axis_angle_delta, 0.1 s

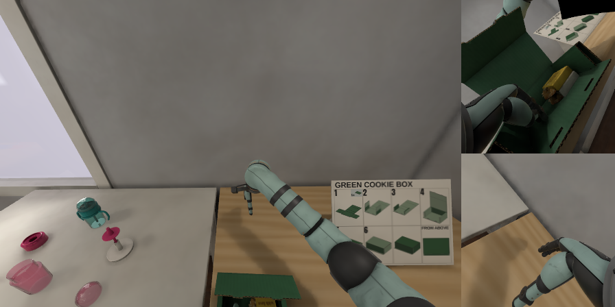R 609 1 899, -22 -4 -98, 96 18 -22, 81, tips 13 -10 103, 18 89 104, 3 90 105. L 312 17 775, 48 -13 -86, -83 23 -50, 0, tips 11 -50 98, 17 -33 101, 2 -41 103. Base. Camera 162 12 1382, 87 11 -49, 12 -99 -2

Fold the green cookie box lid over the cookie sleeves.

right position: 0.0 0.0 0.0; thumb: 0.0 0.0 0.0; index: 0.0 0.0 0.0; middle: 0.0 0.0 0.0
left position: -0.2 -0.2 -0.2; gripper: 0.0; thumb: 0.7 -2.1 -1.6; index: -0.2 1.7 -1.2; middle: 0.2 1.1 -0.7
